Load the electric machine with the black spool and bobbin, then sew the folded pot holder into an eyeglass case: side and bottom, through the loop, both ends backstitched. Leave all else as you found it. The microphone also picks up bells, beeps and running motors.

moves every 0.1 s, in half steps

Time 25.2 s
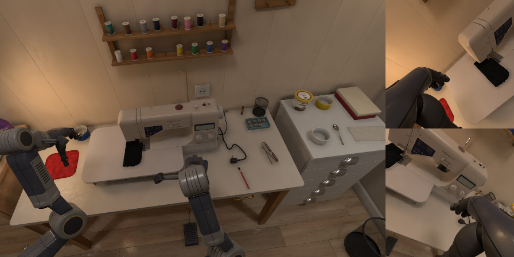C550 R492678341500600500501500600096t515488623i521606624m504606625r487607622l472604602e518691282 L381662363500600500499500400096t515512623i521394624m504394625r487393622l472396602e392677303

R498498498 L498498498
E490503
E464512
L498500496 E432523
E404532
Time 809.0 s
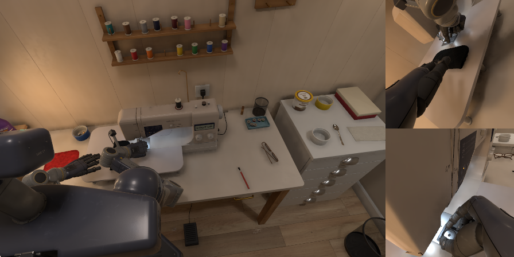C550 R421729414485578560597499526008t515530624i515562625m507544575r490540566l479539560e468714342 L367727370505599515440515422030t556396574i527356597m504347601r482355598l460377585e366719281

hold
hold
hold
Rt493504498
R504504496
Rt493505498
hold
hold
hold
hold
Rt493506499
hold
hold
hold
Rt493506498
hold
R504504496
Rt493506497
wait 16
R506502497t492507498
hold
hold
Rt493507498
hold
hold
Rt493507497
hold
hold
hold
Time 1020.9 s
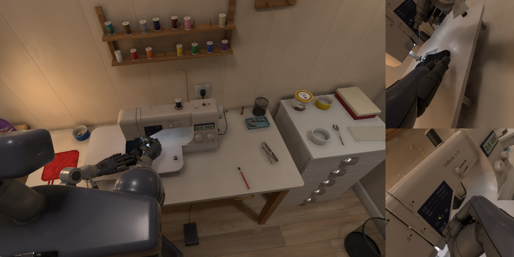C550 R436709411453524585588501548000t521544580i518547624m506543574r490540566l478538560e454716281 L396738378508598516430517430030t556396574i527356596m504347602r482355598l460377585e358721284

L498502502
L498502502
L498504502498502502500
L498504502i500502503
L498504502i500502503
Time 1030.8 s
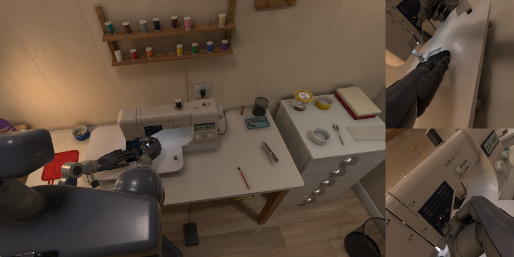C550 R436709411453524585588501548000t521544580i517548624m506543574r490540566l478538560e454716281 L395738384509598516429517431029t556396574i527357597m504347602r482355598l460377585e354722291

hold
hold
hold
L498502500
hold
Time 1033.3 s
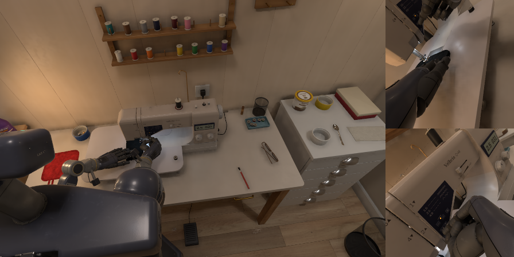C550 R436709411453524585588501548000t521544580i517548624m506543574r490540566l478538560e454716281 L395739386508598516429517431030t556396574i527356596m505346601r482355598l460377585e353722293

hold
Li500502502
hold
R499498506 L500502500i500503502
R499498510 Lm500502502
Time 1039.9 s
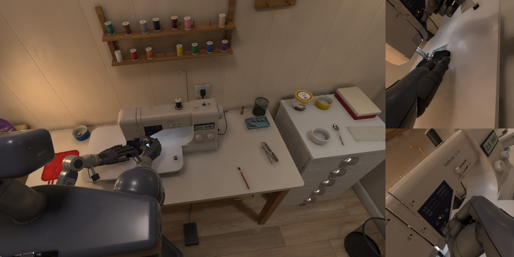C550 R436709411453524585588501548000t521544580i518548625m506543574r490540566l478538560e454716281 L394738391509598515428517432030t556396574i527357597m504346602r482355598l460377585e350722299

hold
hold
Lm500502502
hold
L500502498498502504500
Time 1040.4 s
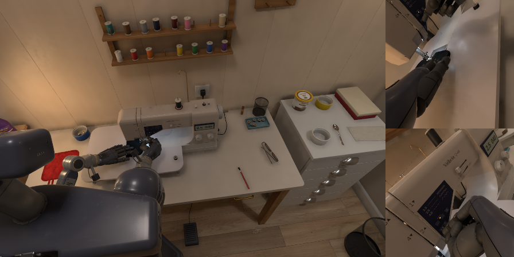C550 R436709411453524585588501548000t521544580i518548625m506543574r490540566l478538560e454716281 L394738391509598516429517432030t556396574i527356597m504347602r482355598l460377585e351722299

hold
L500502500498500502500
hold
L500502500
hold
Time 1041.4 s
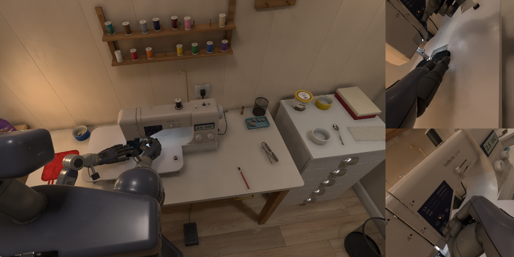C550 R436709411453524585588501548000t521544580i518548625m506543574r490540566l478538560e454716281 L394738392509598515428517433030t556396574i527357597m505346602r482355598l460377585e350722300

L500504502
Lm500501500
L500502500
L500502500498502502500m500502501
L498502502
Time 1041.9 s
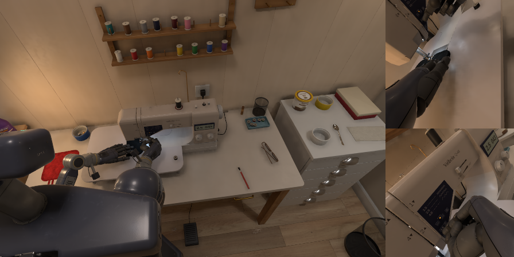C550 R436709411453524585588501548000t521544580i518548625m506543574r490540566l478538560e454716281 L394738392509598515428517433029t556396574i527357597m504347602r482355598l460377585e350722301

hold
hold
L500502500
L500502502m500501502
hold
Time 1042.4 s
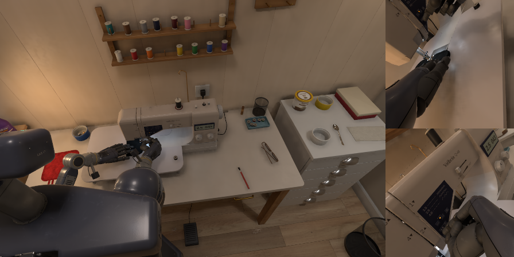C550 R436709411453524585588501548000t521544580i518548625m506543574r490540566l478538560e454716281 L394738393509598515427517433029t556396574i527357597m505347602r482355598l460377585e349721302

L498502500
L498502500
hold
L498504502
L498504502500500502500
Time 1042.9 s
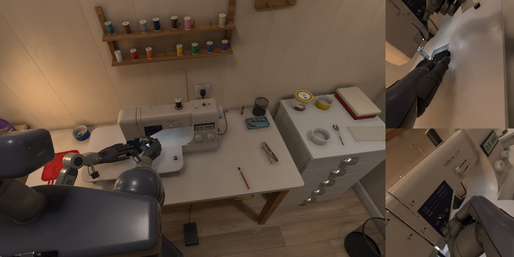C550 R436709411453524585588501548000t521544580i518548625m506543574r490540566l478538560e454716281 L394738393509598515427517433030t556396574i527357597m504347602r482355598l460377585e349721302

hold
hold
L500502500
L500502502
hold
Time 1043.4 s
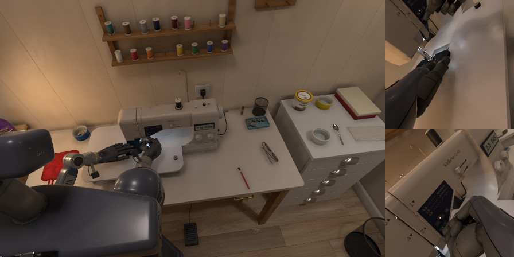C550 R436709411453524585588501548000t521544580i518548625m506543574r490540566l478538560e454716281 L393738394509598516427517434029t556396574i527357597m504347602r482355598l460377585e349721302

hold
L498502500
L498502502
hold
hold
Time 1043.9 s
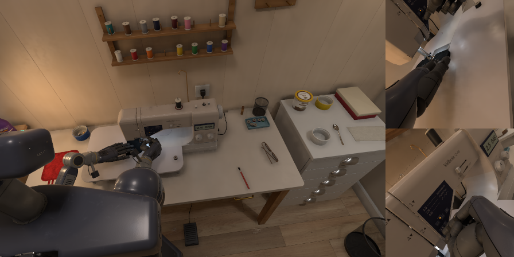C550 R436709411453524585588501548000t521544580i518548625m506543574r490540566l478538560e454716281 L393738394509598515427517434029t556396574i527357597m505347602r482355598l460377585e349721303

L500502502498502502500
Lm499501501
L498502502
hold
L498502500
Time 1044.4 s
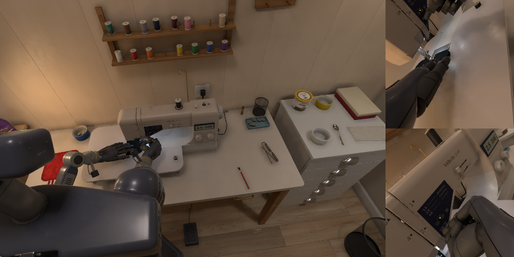C550 R436709411453524585588501548000t521544580i518548625m506543574r490540566l478538560e454716281 L393738395509598515426517435030t556396574i527357597m504347602r482355598l460377585e348721304

Lm500501502
L498502502
hold
L498502502
Lm500502501
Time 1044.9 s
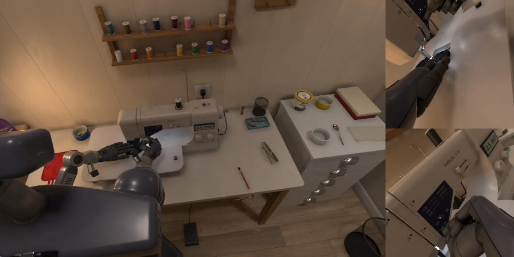C550 R436709411453524585588501548000t521544580i518548625m506543574r490540566l478538560e454716281 L393738395509598515426517435030t556396574i527357597m504346602r482355598l460377585e348721304

L500504502
Lm501501500
hold
Lm500501501
hold
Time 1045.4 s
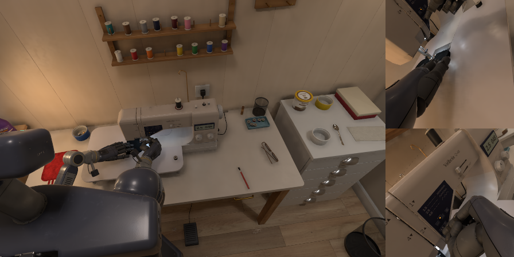C550 R436709411453524585588501548000t521544580i518548625m506543574r490540566l478538560e454716281 L393738396510598515426517435030t556396574i527357597m505347601r482355598l460377585e348721305

hold
hold
Lm500501502
L498502500
Li499502503
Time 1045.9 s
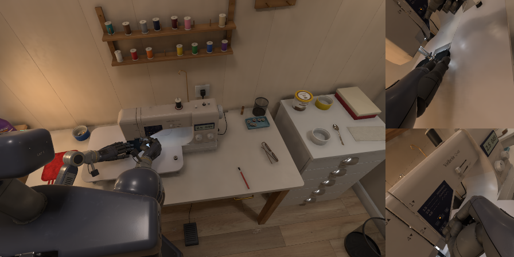C550 R436709411453524585588501548000t521544580i518548625m506543574r490540566l478538560e454716281 L393738396510598515426517435030t556396574i527356597m504346602r482355598l460377585e348721305

R500500500
R499500506 L498504502
R499498510 Li499502502
R499498508 L500502502500500504500m500502502
R500498502
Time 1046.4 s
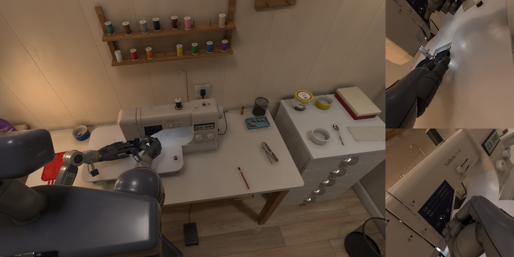C550 R436709412453524585588501548000t521544580i518546624m506543574r490540566l478538560e454717283 L393739396510598515426517435030t556396574i527356597m504346602r482355598l460377585e348721305

R498498496i499503501 L498504502498500502500
R499498490 Li500502502
R501500488
R504500486 L498502500
Li499503502
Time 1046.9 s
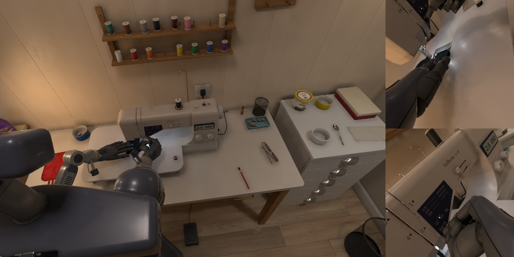C550 R436710410453524585588501548000t521544580i517549625m506543574r490540566l478538560e453715280 L393739397510598515426517435030t556396574i527356596m504346602r482355598l460377585e347721306

Ri500499500
R500498498
Li499503503
Li499502503
R500498504
R499498510 Li499503504
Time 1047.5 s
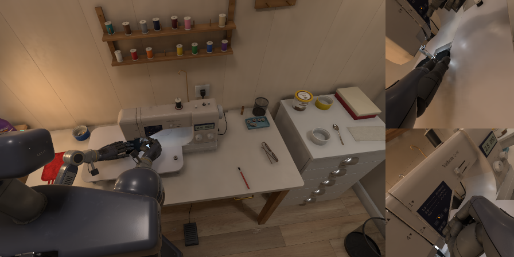C550 R436709410453524585588501548000t521544580i517548624m506543574r490540566l478538560e453715280 L392738397509598515426517435029t556396574i526357597m504346602r482355598l460377585e347721306

R498500514 Li500502503
R499500512
hold
hold
R501498494 L498502502
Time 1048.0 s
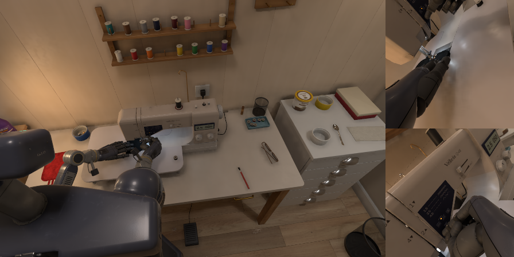C550 R436709412453524585588501548000t521544580i518545624m506543574r490540566l478538560e454717283 L392738397509598515426517435030t556396574i527357597m504346602r482355598l460377585e347721306

R501498488
Ri500503501 L500504502m500502503
Ri500501500
R500500498 L500502500
L500502500498502504500m500502502
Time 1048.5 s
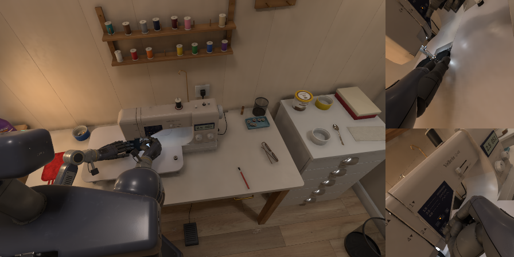C550 R436709411453524585588501548000t521544580i517548624m506543574r490540566l478538560e454716281 L392738398509598515426517435029t556396574i527357597m504347602r482355598l460377585e347721306

hold
L500504500498500502500i499502502
L500504500m500502501
L498504502
hold
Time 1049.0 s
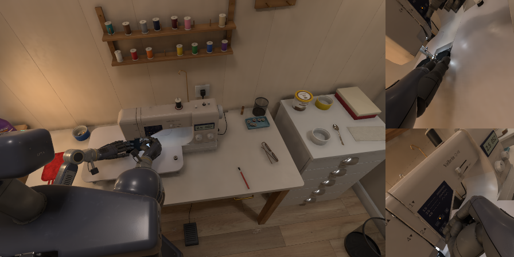C550 R436709411453524585588501548000t521544580i517548624m506543574r490540566l478538560e454716281 L392738398510598515425517436029t556396574i527357597m504347602r482355598l460377585e347721307

hold
L500502500m500501502
L500502502
L498502502
hold
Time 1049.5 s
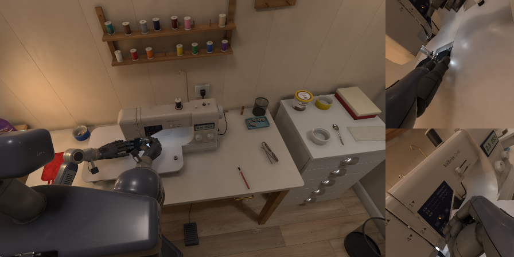C550 R436709411453524585588501548000t521544580i517548624m506543574r490540566l478538560e454716281 L392738399509598515425517436029t556396574i527357597m504347602r482355598l460377585e347721308

L498504502
Li499501502
L498502502
hold
Li499501501
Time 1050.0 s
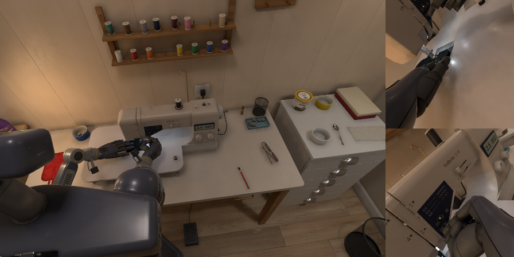C550 R436709411453524585588501548000t521544580i517548624m506543574r490540566l478538560e454716281 L392738399510598515425517436030t556396574i527356597m505347602r482355598l460377585e346720308

L500504502i499500500
hold
Li500502501
L498502502i500503502
hold
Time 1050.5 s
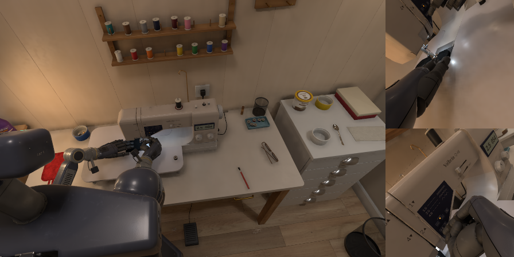C550 R436709411453524585588501548000t521544580i517548624m506543574r490540566l478538560e454716281 L392738400509598515425517436030t556396574i526356596m505346602r482355598l460377585e346720309

L498502500498502502500i500502502
L498504500
hold
L500502500
L500502502i500502503
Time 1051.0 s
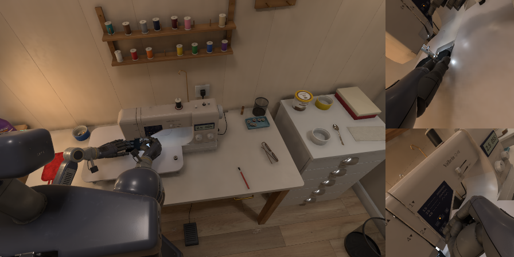C550 R436709411453524585588501548000t521544580i517548624m506543574r490540566l478538560e454716281 L392738400510598515425517436030t556396574i527357596m505346602r482355598l460377585e346720309

hold
hold
hold
L500502500m499502503
hold
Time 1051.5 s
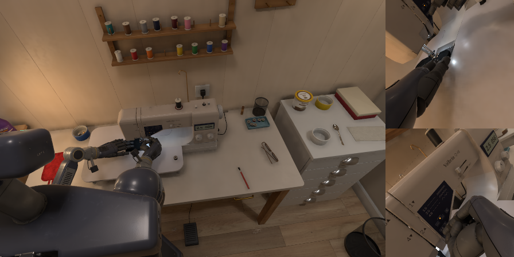C550 R436709411453524585588501548000t521544580i517548624m506543574r490540566l478538560e454716281 L392738401510598515425517436030t556396574i527357597m505346602r482355598l460377585e346720310

hold
L500504502m499501501
L498504502m499500500
L498502500m499501500
L498502500
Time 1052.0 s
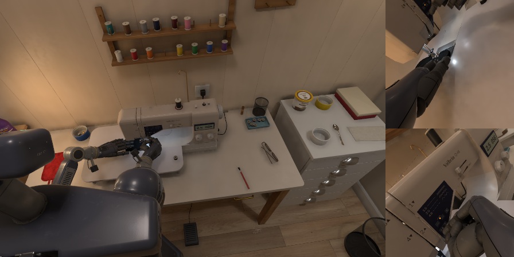C550 R436709411453524585588501548000t521544580i517548624m506543574r490540566l478538560e454716281 L391738401510598515425517436030t556396574i527356597m504346601r482355598l460377585e346720310

L498502502m500503502
hold
hold
hold
hold
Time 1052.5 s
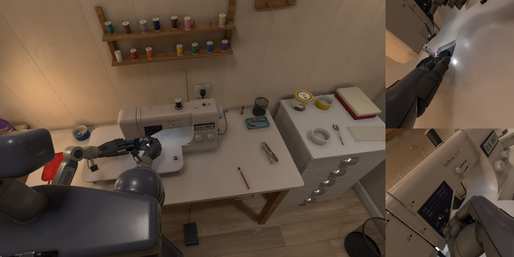C550 R436709411453524585588501548000t521544580i517548624m506543574r490540566l478538560e454716281 L391738401510598515425517436029t556396574i527356597m504347601r482355598l460377585e345720311

L498502498500500502500i499502503
hold
hold
L500502502i499502502
Lm500501503
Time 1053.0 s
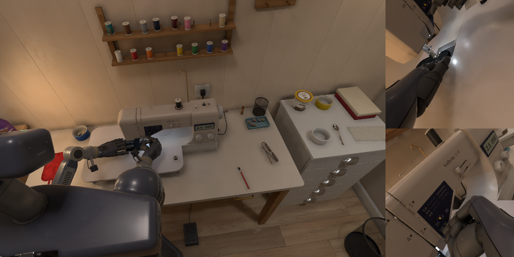C550 R436709411453524585588501548000t521544580i517548624m506543574r490540566l478538560e454716281 L391738402510598515425517437029t556396574i527357597m504347602r482355598l460377585e345720311

L498504502i499501501
Li499502502
L500502500m500502502
L500502500m500502501
L500504502i500502501
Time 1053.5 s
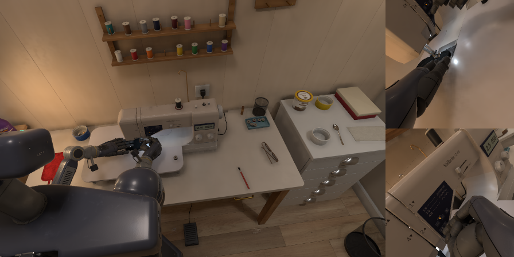C550 R436709411453524585588501548000t521544580i517548624m506543574r490540566l478538560e454716281 L391738402510598515425518437029t556396574i526357598m504348604r482355598l460377585e345720311

Lm500502501
L498504500498502504500m500502501
Lm500502500
Li501501502
Lm500499496
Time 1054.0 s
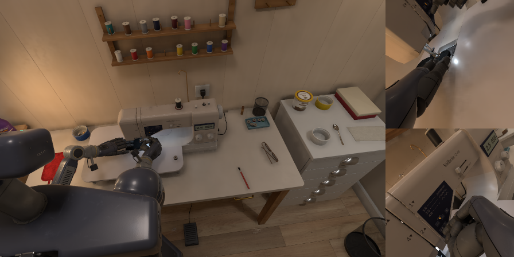C550 R436709411453524585588501548000t521544580i517548624m506543574r490540566l478538560e454716281 L391738403510598515424517437029t556396574i526357597m504348602r482355598l460377585e345720312

L500504500i500500501
L500502500i500501501
L500502500m500500501
hold
L500502500m500500502
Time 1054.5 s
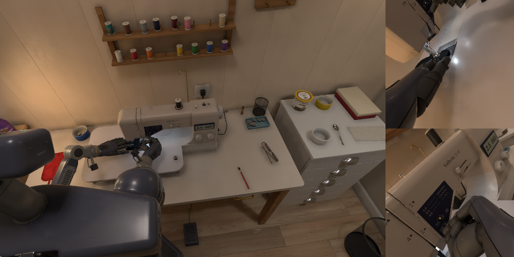C550 R436709411453524585588501548000t521544580i517548624m506543574r490540566l478538560e454716281 L391739403509598515424517437030t556396574i527356596m504346600r482355598l460377585e345720312

L500500502i500502503m500501503
hold
hold
L500502500m500501501
Lm501500500
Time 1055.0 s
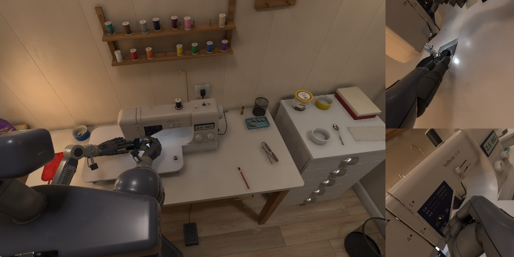C550 R436709411453524585588501548000t521544580i517548624m506543574r490540566l478538560e454716281 L391738403509598515424517437030t556396574i527356597m504346602r482355598l460377585e345719313

R500500504 L500502500i499502502m500501500
R499498510 L500502500m500502501
R499498508 L500502502m500502502
Ri499504502
R500498496i499504502
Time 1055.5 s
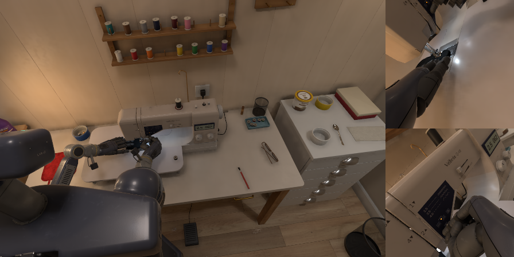C550 R436709412453524585588501548000t521544580i518546624m506543574r490540566l478538560e454717283 L391738404509598515424517437029t556396574i527357597m504347602r482355598l460377585e344719313

R501498490
R501500488i500501500
R502500486i500499500
L500504498498500502500
hold
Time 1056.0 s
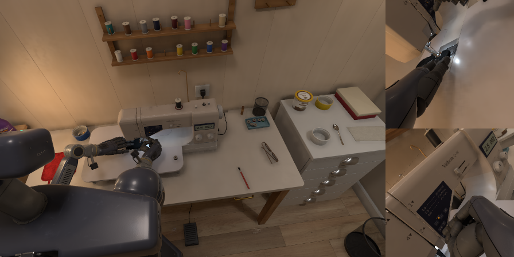C550 R436709410453524585588501548000t521544580i517547624m506543574r490540566l478538560e453715279 L391738404510598515424517437030t556396574i527357597m504346602r482355598l460377585e344719313

Lm500502502
R500500498
hold
hold
R500498504
R499498512
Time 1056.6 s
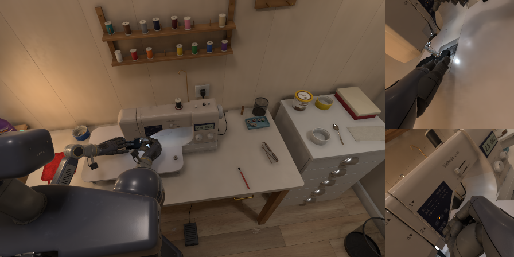C550 R436709410453524585588501548000t521544580i517548625m506543574r490540566l478538560e453715280 L391738404510598515424517437029t556396574i527357597m504347602r482355598l460377585e344719313

R498498514
R499500510
R499500506
R498500502i500501500
R498500496 L500502500
